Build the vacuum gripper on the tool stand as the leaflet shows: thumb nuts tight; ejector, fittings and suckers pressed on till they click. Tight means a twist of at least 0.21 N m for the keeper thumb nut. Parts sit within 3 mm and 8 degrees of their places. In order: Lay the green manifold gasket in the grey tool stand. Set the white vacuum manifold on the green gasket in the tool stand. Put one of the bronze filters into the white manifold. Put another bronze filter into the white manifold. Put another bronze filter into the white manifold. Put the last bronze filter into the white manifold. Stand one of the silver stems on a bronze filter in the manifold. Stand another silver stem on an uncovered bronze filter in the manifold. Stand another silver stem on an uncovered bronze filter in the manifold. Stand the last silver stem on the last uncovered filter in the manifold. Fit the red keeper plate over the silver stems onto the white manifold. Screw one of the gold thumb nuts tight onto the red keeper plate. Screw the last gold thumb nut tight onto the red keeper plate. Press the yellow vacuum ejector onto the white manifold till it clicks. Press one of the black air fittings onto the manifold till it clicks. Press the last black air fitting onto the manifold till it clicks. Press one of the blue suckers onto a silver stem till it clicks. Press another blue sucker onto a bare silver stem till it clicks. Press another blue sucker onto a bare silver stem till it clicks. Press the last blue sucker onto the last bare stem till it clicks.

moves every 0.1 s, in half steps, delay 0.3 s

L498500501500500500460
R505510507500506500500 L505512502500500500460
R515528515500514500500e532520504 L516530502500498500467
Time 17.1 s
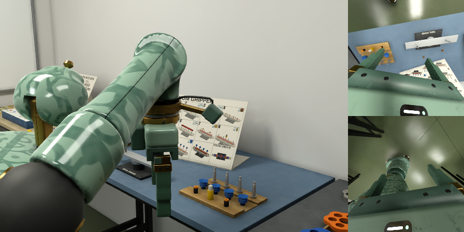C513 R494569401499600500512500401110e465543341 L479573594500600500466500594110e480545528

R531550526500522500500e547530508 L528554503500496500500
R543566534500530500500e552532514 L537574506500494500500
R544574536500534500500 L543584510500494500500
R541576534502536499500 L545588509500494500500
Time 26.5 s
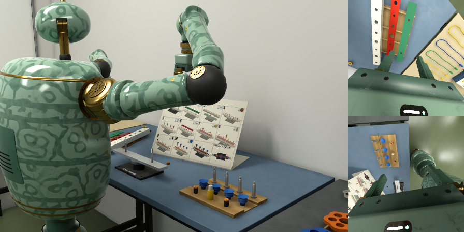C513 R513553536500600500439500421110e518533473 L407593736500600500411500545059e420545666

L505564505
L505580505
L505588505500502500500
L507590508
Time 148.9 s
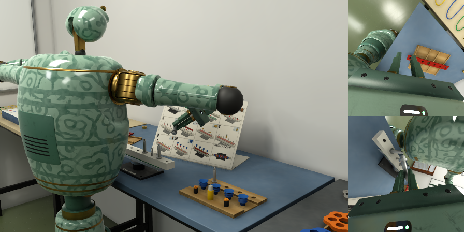C513 R498596617417555491451419467010e542557550 L377592697500600500540500592026e306548686

R451490524528480508500
R451490524528480508500
R451492524531482508500
R448494524531482508500e501512535
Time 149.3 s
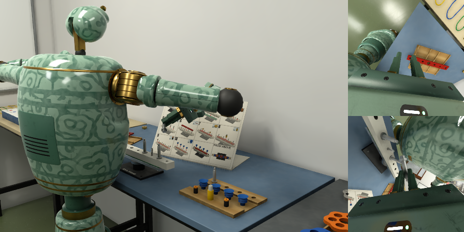C513 R487594623415551489463427442010e543560557 L377592697500600500540500592026e306548686

R446494525530482510500
R446494525530482510500
R446494525530484510500
R446496525530484510500
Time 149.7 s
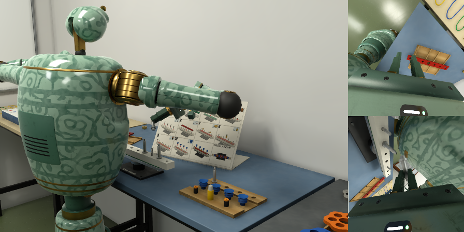C513 R475592628413548488478441423010e543564565 L377592697500600500540500592026e306548686

R448498527531482511500
R453504524533482510500
R459512521531484508500
R467528516527486507500
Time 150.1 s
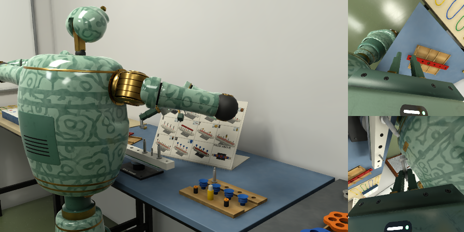C513 R463591634412545486494459409010e542568575 L377592697500600500540500592026e306548686

R476546510524488507500
R487556504521488507500
R497560500518490507500
R501552499514492506500
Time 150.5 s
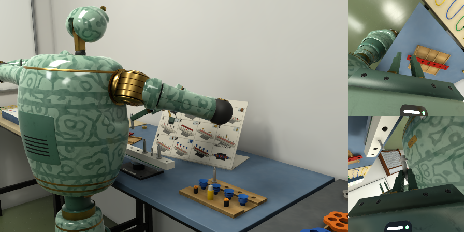C513 R454594639410542485508481402010e539574584 L377592697500600500540500592026e306548686

R501542499511494503500
R500524500507496501500
R500510500
R499502499501500499500
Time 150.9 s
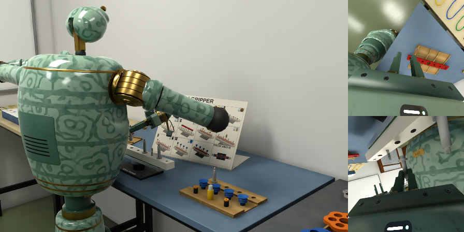C513 R452607639409539483516496401010e536581584 L377592697500600500540500592026e306549686

R499500499
hold
hold
hold
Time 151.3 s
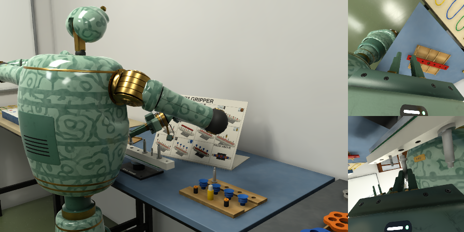C513 R452610639409539483518500402010e536583584 L377592697500600500540500592026e306548686

R503512500
R506522500
R504522499
R501518499
R499512499
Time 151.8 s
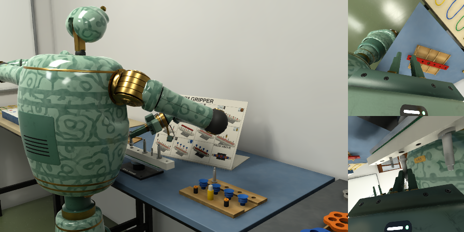C513 R452612640410539483518500402010e536583584 L377592697500600500540500592026e306548686

hold
R500502500
hold
hold
